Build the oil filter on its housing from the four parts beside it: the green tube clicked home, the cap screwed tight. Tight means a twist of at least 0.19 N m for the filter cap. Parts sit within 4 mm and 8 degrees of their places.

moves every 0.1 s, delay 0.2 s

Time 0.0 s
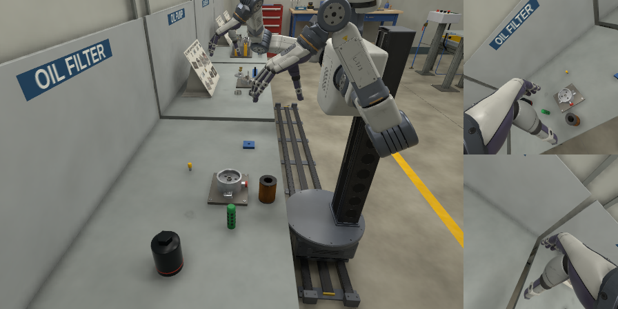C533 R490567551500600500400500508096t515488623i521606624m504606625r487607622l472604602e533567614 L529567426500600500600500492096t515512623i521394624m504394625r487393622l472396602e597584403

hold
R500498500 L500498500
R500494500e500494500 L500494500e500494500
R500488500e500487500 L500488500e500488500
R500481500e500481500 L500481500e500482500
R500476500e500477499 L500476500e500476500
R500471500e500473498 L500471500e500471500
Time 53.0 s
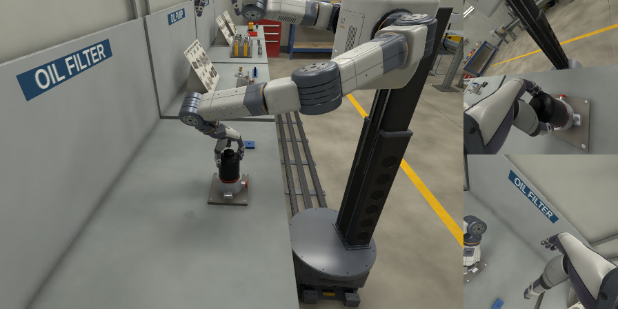C533 R488522484500600500400500491096t515488623i521606624m504606625r487607622l472604602e519522554 L495624435499600501409500458064t516493625i525414626m506414625r490458556l478459551e540550401

L499500500499523500500t499493500i499503500m500504500
L500499500t500501500i500499500m500499500
L499499500499496500500t500503500i500498500m500498500e500497500
L499499500499484500500t500505500i500496500m500496500e502499495
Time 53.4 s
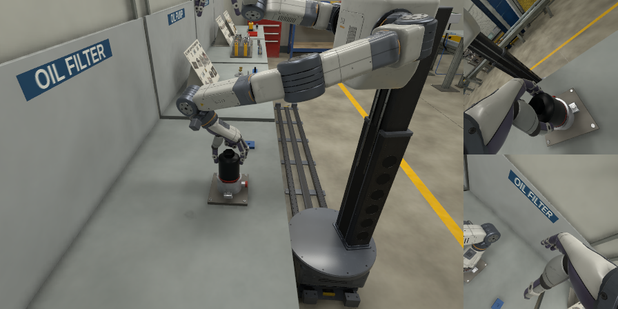C533 R488522484500600500400500491096t515488623i521606624m504606625r487607622l472604602e519522554 L495624435500600501400500503064t516493625i524414626m506414626r490458556l478459551e538549406

L499499500499468500500t499506500i500494500m500493500r500502502l500501502
L500500499499453500500i499493500r500502506l500501503
L501500498500443500500i499497500r500500505e520504464
L501501498500440500500m500499500r500500503l501501505
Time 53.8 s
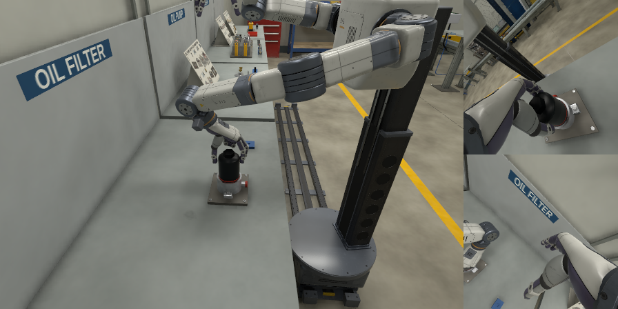C533 R487522484500600500400500491096t515488623i521606624m504606625r487607622l472604602e519522554 L495624435500600500403500475076t516499625i525408626m506408626r490459557l478459552e540550402

L500500499500439500500r500500502e533499454
L501500500501441500500r500500502l500500503
L501500500501441500500r500500502l500500502e539493456
L501500500501440500500r500500502l500500502
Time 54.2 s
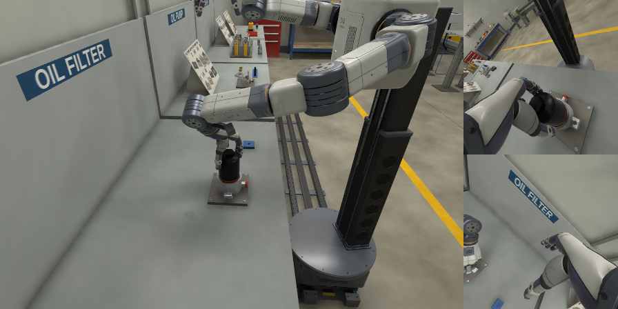C533 R488522484500600500400500491096t515488623i521606624m504606625r487607622l472604602e519522554 L495624435500600499451499413080t515500625i524406626m506406626r490459562l479461557e552550385

L501499500500444501500r500500502
L501499500500452501500r500500502e526483477
L500499500500458501500e516476485
L500500501501463501500r500501501
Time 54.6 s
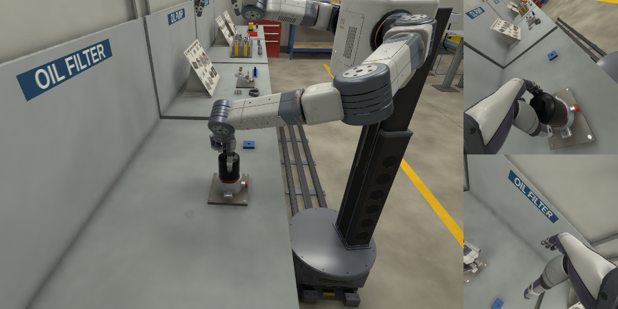C533 R488522484500600500400500491096t515488623i521606624m504606625r487607622l472604602e519522554 L495624435501600499525499403080t515500625i524406626m506406626r490459565l478460559e564546373

L500500501501469501500
L501499500501472500500
Re500500501 L501499500500474500500e503494498
L501500501500473500500
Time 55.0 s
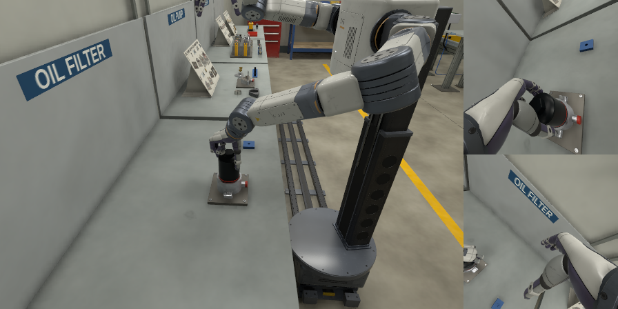C533 R488522484500600500400500491096t515488623i521606624m504606625r487607622l472604602e519522554 L495624435500600500567500425080t515500625i524406626m506406626r490460566l478460559e566537370

L500501501500469500500
L499500500500467500500
L499500499500465500500
L499500499500458500500
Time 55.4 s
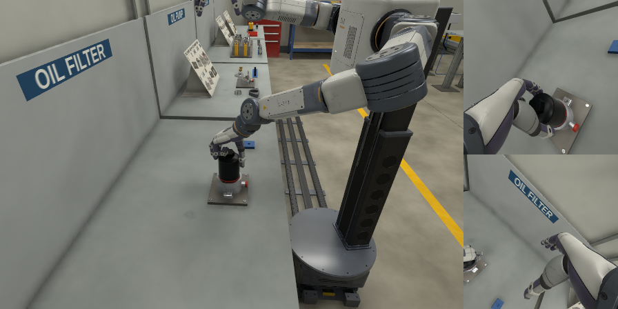C533 R488522484500600500400500491096t515488623i521606624m504606625r487607622l472604602e519522554 L495624435501600500590499456080t515500625i524406626m506406626r490460566l478460559e568541369

L499500500500449501500e483520515
L499499501499442501500
L499499502499440500500e466518531
L500501501499441499500
